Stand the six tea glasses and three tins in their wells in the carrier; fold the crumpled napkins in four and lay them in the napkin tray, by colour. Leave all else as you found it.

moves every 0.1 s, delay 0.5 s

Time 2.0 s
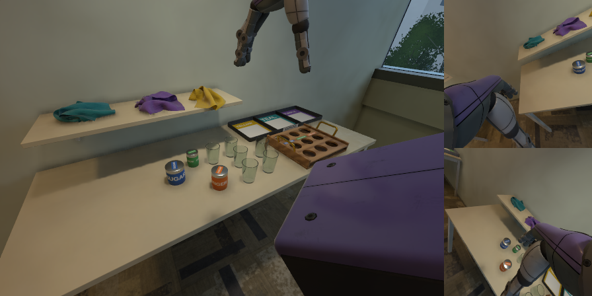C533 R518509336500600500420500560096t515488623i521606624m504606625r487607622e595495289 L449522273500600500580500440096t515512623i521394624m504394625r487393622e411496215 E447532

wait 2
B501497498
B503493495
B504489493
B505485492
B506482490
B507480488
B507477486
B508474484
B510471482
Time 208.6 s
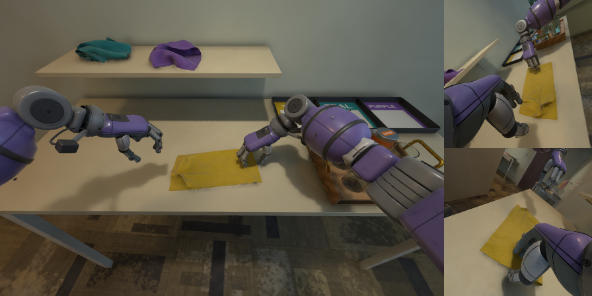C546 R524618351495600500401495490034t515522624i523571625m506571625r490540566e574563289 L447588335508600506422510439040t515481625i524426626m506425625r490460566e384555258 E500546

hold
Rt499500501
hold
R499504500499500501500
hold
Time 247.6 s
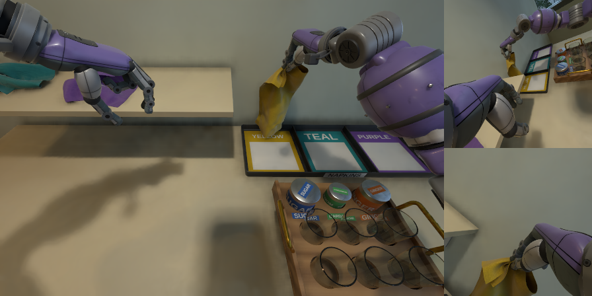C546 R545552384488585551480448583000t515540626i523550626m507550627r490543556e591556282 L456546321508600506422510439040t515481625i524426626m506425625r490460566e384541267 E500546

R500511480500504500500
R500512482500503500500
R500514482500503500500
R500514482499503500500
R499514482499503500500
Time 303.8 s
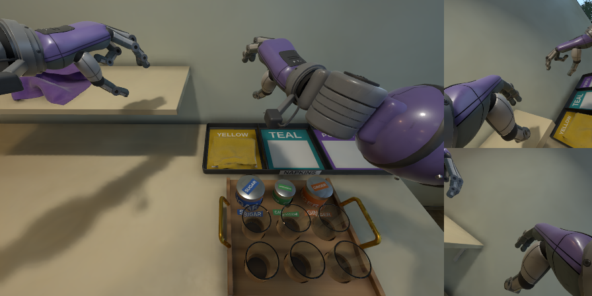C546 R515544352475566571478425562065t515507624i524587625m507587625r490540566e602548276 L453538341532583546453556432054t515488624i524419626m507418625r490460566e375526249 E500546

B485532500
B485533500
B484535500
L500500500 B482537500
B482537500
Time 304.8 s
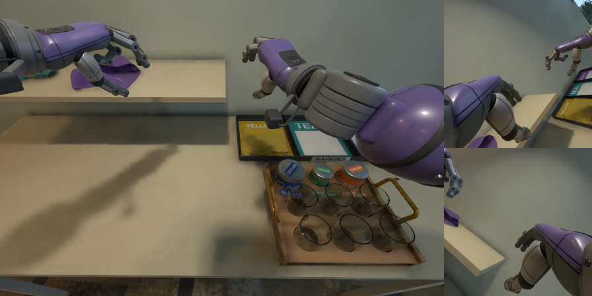C546 R515544352475566571478425562065t515507624i524587625m507587625r490540566e602548276 L453539341532583546453556432055t515488624i524419626m507418625r490460566e375526249 E500546

B482538500
B482537500
B483536500
B484535500
B484533500
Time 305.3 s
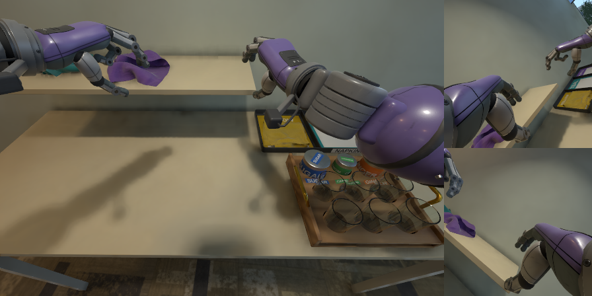C546 R515544352475566571478425562065t515507624i524587625m507587625r490540566e602548276 L453538341532583546453556432055t515488624i524419626m507418625r490460566e375526249 E500546

B485531500
B486529500
B488527500
B489525500
B490522500
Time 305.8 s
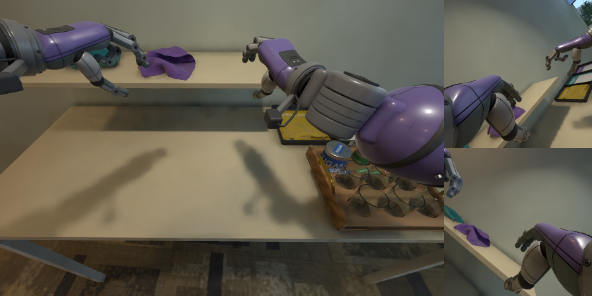C546 R515544352475566571478425562065t515507624i524587625m507587625r490540566e600548275 L453538341532582546453557432055t515488624i524419626m507418625r490460566e373526248 E500546

B491518500
B492516500
B494513500
B496510500
B497507500
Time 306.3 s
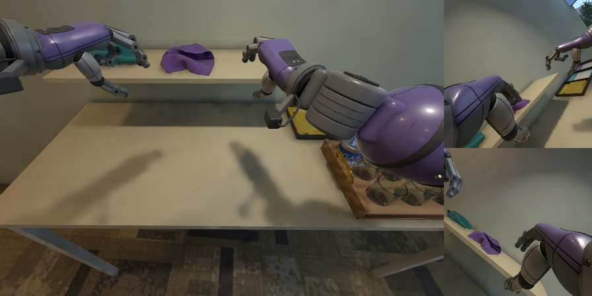C546 R515544352476566571478425562065t515507624i524587625m507587625r490540566e601548276 L453538341532582546453557432055t515488624i524419626m507418625r490460566e374526248 E500546

hold
hold
hold
hold
hold
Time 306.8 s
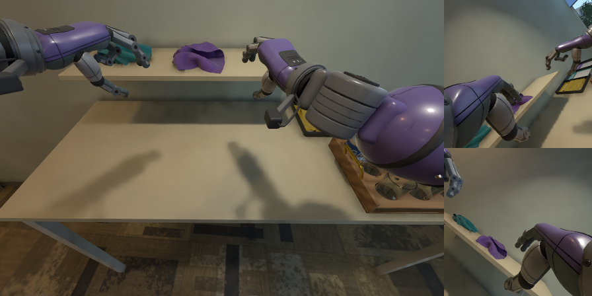C546 R516544352476566571478425562065t515507624i524587625m507587625r490540566e602548276 L453538341532582546453557432055t515488624i524419626m507418625r490460566e375526249 E500546

hold
hold
hold
R497503507i500499500m499499500 L498501502
R494506514499499500500t500501500 L495502504501500499500
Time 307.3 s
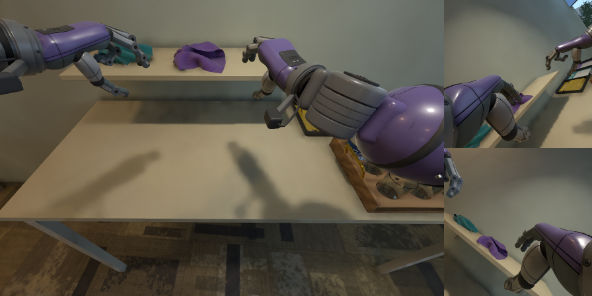C546 R515544352475566571478425562065t515507624i524587625m507587625r490540566e602548276 L453538341532583546453556432055t515488624i524419626m507418625r490460566e375526249 E500546

R492509520499498500500m500499500 L493504506502500499500
R490511524499498499500 L492504506502500499500
R488513526499498499500 L491504507502500499500
R487512527499497500500t500501500 L489505509502500498500
R488513527i500499500m500499500e484502512 L488506510502500498500
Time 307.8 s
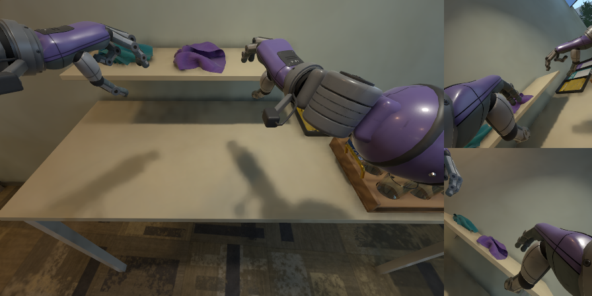C546 R514545354475566571478425563065t515507624i524587625m506587625r490540566e601548277 L452539341533582547453557433055t515488624i524419626m507418625r490460566e375526249 E500546

R488512528500498500500m499500500 L487506510503500498500
R488512528499497499500t500505500i499497500m500498500r500500499 L488506510503500498500
R489513527t500501500i500499500m500500501r500500499 L489507509502500498500
R489513528499498500500m500499500r500500501 L490505509502500499500
R489513527499498500500r500500501 L491504508502500499500
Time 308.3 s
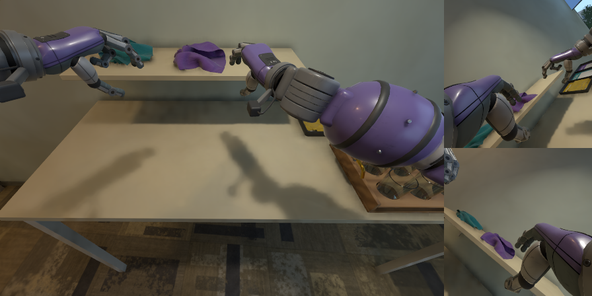C546 R509551368473568568475427563063t515508624i524586625m507586625r490540566e594551283 L447541345535580549454560435055t515488624i524419626m507418625r490460566e375527248 E500546

R489510527 L492504507502500499500
R491509525 L492504507502500499500
R493508522 L493504506502500499500
R495506519 L494503505
R496504514 L494502504501500499500
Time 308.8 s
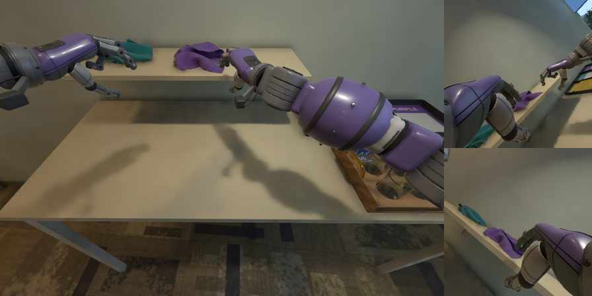C546 R502559383471570565471428564060t515510624i524584625m506585625r490540566e584552290 L441544351537576553456565438055t515488624i524419626m507418625r490460566e374529247 E500546

R497503510 L495502503
L498501502
hold
hold
hold
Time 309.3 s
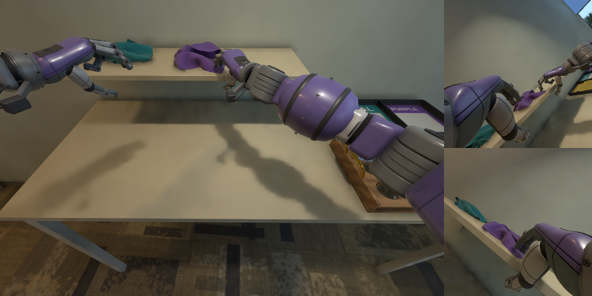C546 R498563396470570565471428563060t515509624i524584625m506585625r490540566e572552295 L437546354539574555457567440055t515488624i524419626m507418625r490460566e375530248 E500546

hold
R500502501
R500505501
R500506500
R500505500
R500503500
R500502499
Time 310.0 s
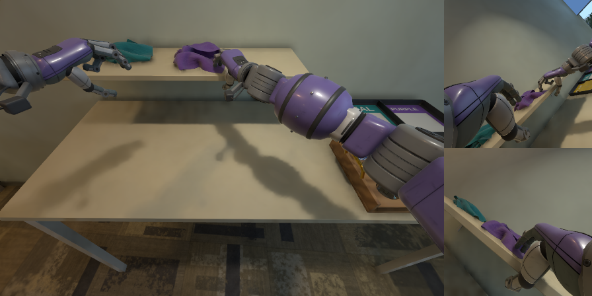C546 R497564397470570565471428563060t515509624i524584625m506585625r490540566e570552296 L437546355539573555458568440055t515488624i524419626m507418625r490460566e375531248 E500546

R500502498
R500502497i499499500
R500502494m500498500
R500502492i499498500
R499502491i500498500r500500499
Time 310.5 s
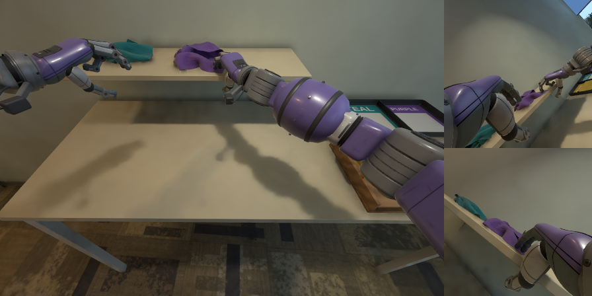C546 R497566398470570565471428563060t515509624i524585625m506585625r490540566e569554295 L437546355539573555458568440055t515488624i524419626m507418625r490460566e375531248 E500546

R499501491i500497500
R500502490m501497500
R500502490
R500502490
R500502490m500497500
